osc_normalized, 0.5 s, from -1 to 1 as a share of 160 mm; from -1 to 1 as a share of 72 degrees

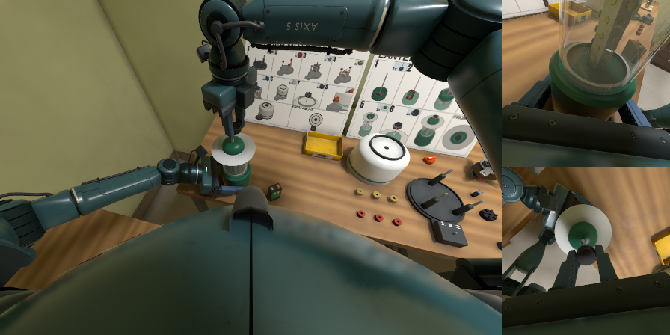R 435 38 241, 0 0 -100, 80 -59 0, 29. L 436 43 24, 17 -91 -38, -98 -18 0, 90. Base. Head 0 55. Camera 102 0 551, 57 0 -82, 0 -100 0

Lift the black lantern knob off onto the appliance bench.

[-0.048, -0.478, -0.026, 0.000, -0.004, -0.214, 1.00, 0.000, 0.000, 0.000, 0.000, 0.000, 0.000, -0.46, 0.000, 0.000, 0.000, 0.000, 0.000]
